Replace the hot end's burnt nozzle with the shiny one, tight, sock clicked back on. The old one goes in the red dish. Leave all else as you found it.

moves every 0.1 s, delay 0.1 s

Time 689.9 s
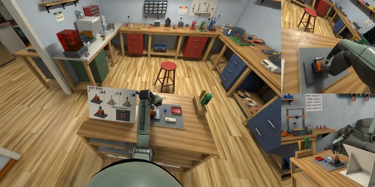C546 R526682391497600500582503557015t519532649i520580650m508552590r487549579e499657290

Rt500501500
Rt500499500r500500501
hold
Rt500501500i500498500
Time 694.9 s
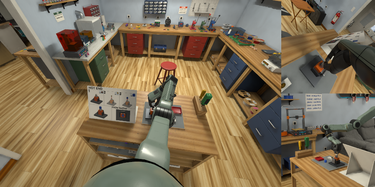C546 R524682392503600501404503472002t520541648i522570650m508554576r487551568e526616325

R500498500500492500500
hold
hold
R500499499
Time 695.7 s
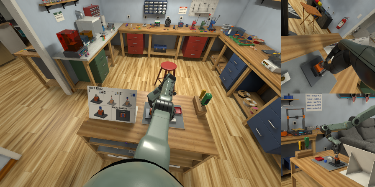C546 R524682392503600501407503462004t520540648i522571650m508554576r487551568e525612328

Rt500499500i500501500
Rt500499500i500501500
R500500500t501497500i500503500
Rt500492500i499508500m500498503r500499503
Rt500491500i499509500m500499504r500498507
Rt499494500i498507500m500499509r500497508
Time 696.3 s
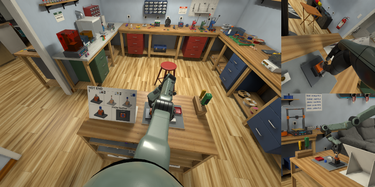C546 R524682392503600501407503462014t520533648i521578650m508553578r487550571e525612328

Rm500499509r500498508
Rt500500501m500499508
R500500500500502500500r500500503
R500500500500509500500m500500503
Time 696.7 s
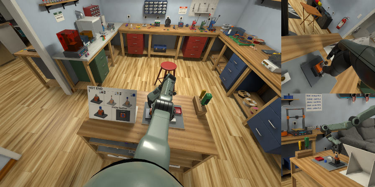C546 R524682392503600501407503463018t520530649i520582650m508552588r487548579e526612327

R500501500500516500500r500500501
R500500499500521500500
R500500499500525500500
R500501499500527500500
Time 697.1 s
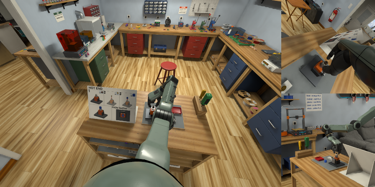C546 R524682392503600500400503494017t520531649i520582650m508552589r487548579e526627318

R500501500500527500500
R500501500501531501500
R500501500501535501500
R500501499500537500500
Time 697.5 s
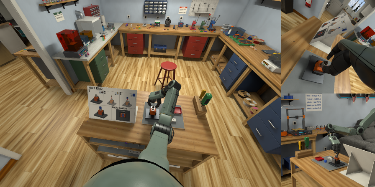C546 R525682392502600499409503541017t520531649i520582650m508552589r487548579e524642306

R500501499500538500500
R500501499501539500500
R500501500501539500500
R499501500500538499500
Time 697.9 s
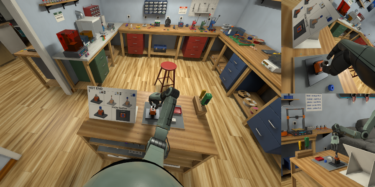C546 R525682392501600498448502585017t520531649i520582650m508552589r487548580e517654292

R500501500500537499500t500502500
R500501500500533499500
R500501500500527499500t500506499i500496499m500501499r500500499
R500501500500515499500t499501500i500498500m499501500r500500501
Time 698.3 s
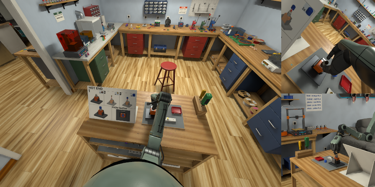C546 R526682392500600497496503600015t520533649i520581650m508552589r487548579e510659285

Rt500503499i500498500r500501500
R500500500500501500500t500506498i501495499m500500498r500501498
R500500500500500500500t500499500i500499500m500500501r500501500
Rt500501500i500498500m500500501r500499500
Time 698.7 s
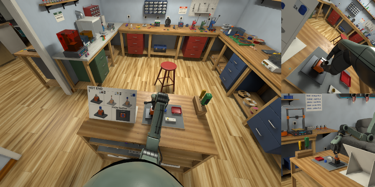C546 R525682392499600497500503600008t520538647i521577649m508552588r487549578e509660285

Rt500498501i500501501r500499502
Rt500502501i500497501
Rt500503501
Rt500504500i500495500
Rt500501499i500497499
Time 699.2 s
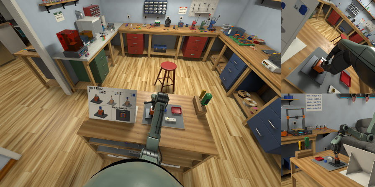C546 R526682392500600497500503600007t520538649i521576651m508552590r487548580e509659285

Rt500506498i501493498m500500499r500500498
Rt499502500i500497500m500500501r500500499
Rt500502500i501497500m500500499
Rt500506499i501493498m500500497r500501497
Rt501511497i502489496r500500496
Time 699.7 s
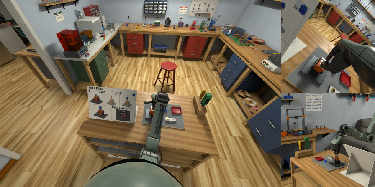C546 R526682392500600497500503600003t520541648i521572650m508553589r487548579e509659285

Rm500500496
R500500500500499500500t501511496i502488496m500500496r500500497
R500500500500493500500m500500496r500500497
R500499500500484500500t501511497m500500496r500500497
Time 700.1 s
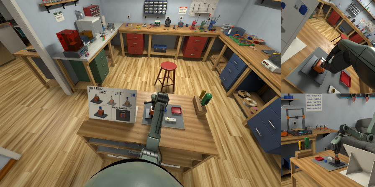C546 R525682392500600497498503600001t520542648i522571650m508553584r487549574e510659285

R500499500500475500500m500500496r500501497
R500499500500467500500m500500496r500501497
R501499500500464501500
R500499500500462501500m500500497r500501497
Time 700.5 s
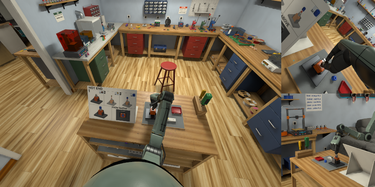C546 R525682392502600497457503590001t520542648i522570650m508553579r487549570e516654292

R500499500500462500500
R500499500500462500500m500501497r500501498
R500499500499462501500
R500498500499463501500
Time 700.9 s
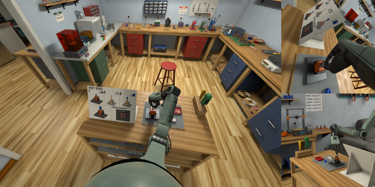C546 R525682392503600499414503551001t520542648i522570650m508554576r487551568e523643304

R500498501500465500500
R499498500500467500500
R499498500499471500500
R499498501499476500500
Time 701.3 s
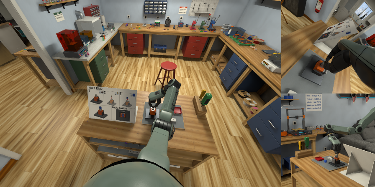C546 R524682392502600500400502500002t520542648i522570650m508554575r487551568e526628318

R499498500500482500500
hold
R500498500500498499500
hold
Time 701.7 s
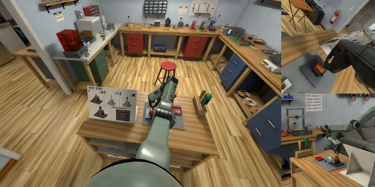C546 R524682392502600500402502479002t520542648i522570650m508554575r487551568e526621322

hold
Rt501507498i501494498r500501500
Rt500501500i500499500r500501500
Rt500499500i500501500r500499500
Rr500499500
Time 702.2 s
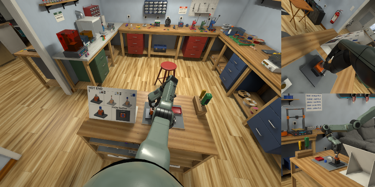C546 R524682392503600500402503479004t520540649i522572650m508554575r487551568e526621322

Rt500499500i500501500
Rt500499500i500501500
Rt500496500i499504500
Rt500492500i499508500m500500502r500499505
Rt500492500i499508500m500499509r500499506
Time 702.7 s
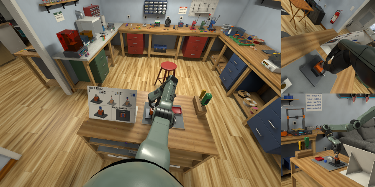C546 R524682392503600500402503479010t520536649i521576650m508554576r487550568e526621322

Ri499506500m500499506r500499506
Rm500499509r500499507
Rm500500506r500499506
R500501500500504500500m500500506
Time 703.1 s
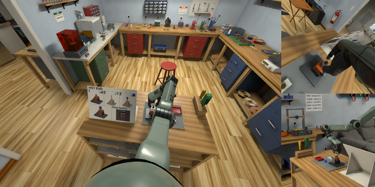C546 R525682392503600500402503479018t520531649i520582650m508552586r487548578e526621322

R500501500500515500500r500500502
R500501500500524500500m500500502
R500500499500529500500
R500500499500532500500
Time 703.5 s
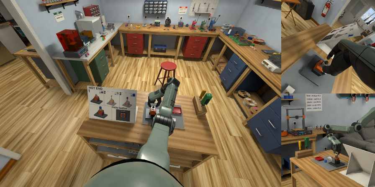C546 R525682392503600499401503511018t520531649i520582650m508552589r487548579e525633314

R500501500501534500500
R500501500501536501500
R500500500500538501500
R500500500500539500500
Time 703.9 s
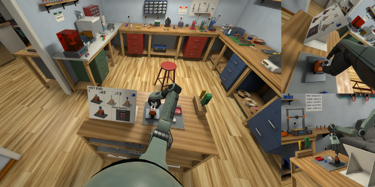C546 R525682392502600497422503562018t520531649i520582650m508552589r487548579e522647300

R499500499501539499500
R499501499501539499500
R499501500501538500500
R499501500500536500500
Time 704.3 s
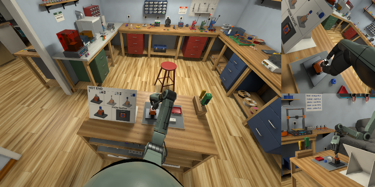C546 R525682392500600497471502596018t520531649i520582650m508552589r487548579e514657288

R500501500500535499500
R500500501500536499500
R500500500500536499500
R499501500500535499500
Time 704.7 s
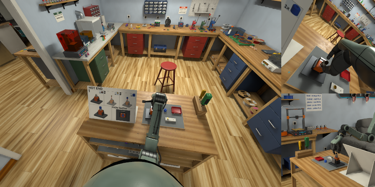C546 R526682392498600498526503597018t520531649i520582650m508552589r487548579e507660284

R499501500500535499500
R500500501499536499500
R500500501499535499500t500502500i500498500
R499500500499531498500i500499500
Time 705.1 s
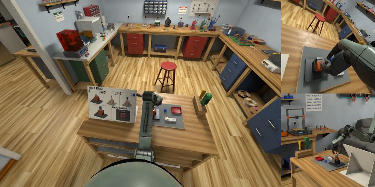C546 R526682391497600499572503569018t520531649i520582650m508552589r487548579e501659287

R499500500499525498500t500506499i500495499m500500499r500500499
R499500500499514499500t500501500i500499500m500500501r500500501
Rt500502500i500498500m499500500r500500501
Rt500505499i501495499m500500498r500500498
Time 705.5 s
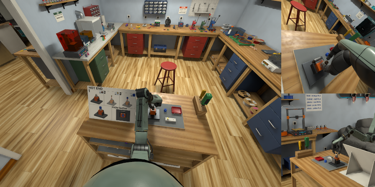C546 R526682391498600499587502550013t520534648i520580650m508552589r487548580e499657291

Rt499500500i499500500m500501500r500500499
Rt499500500i500500501m500500501r500500501
Rt500502501i500499501r500500501
Ri501496500r500500501
Rt500504500i501494500
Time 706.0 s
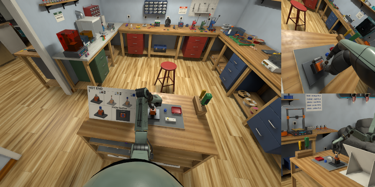C546 R526682391498600499586502550010t520537649i521577650m508552589r487548580e499657291

Rt499504500i500495500
Rt500501500i500499500
Rt500506499i500496499m500500499r500500499
Rt501509497i501491497m500500496r500500496
